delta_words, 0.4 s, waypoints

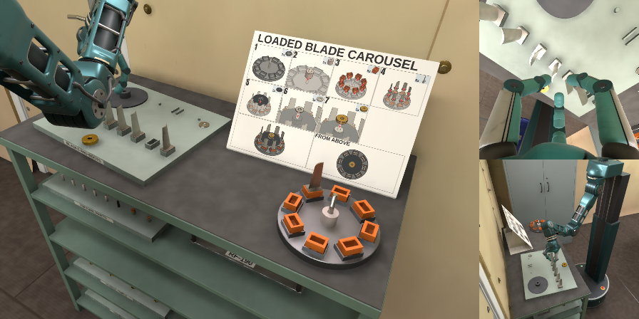R -315 398 811, 0 100 0, 94 0 -35, 31, tips 0 -23 152, 20 12 152, -21 12 152. Base. Camera 523, 2 59 80, 100 -4 0

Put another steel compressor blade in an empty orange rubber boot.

R left 5 down 5 away 2 ccw 2 open 1t500500500i500501500m501500500 B500500500
